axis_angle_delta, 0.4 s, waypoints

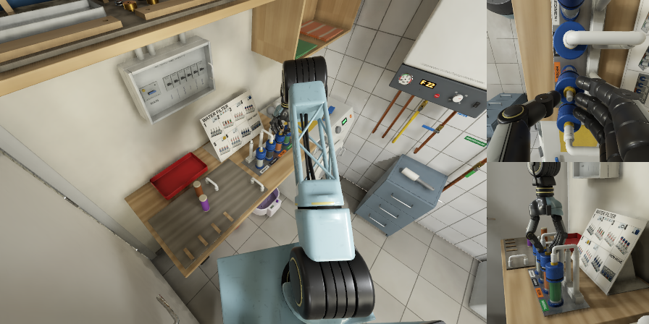R 877 -209 186, 0 -1 -100, 84 55 -1, 22, tips 0 -24 176, 30 21 178, 0 22 178, -30 21 178. Camera 14 189 1044, 61 -12 -78, -19 -98 0

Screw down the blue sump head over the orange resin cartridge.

position: 0.2 -0.1 0.0; rotation: 0.01 0.00 1.00 45.7; gripper: 2.2; thumb: 0.0 -0.1 0.0; index: 0.0 -0.1 0.0; middle: 0.0 0.0 0.0; ring: 0.0 -0.1 0.0
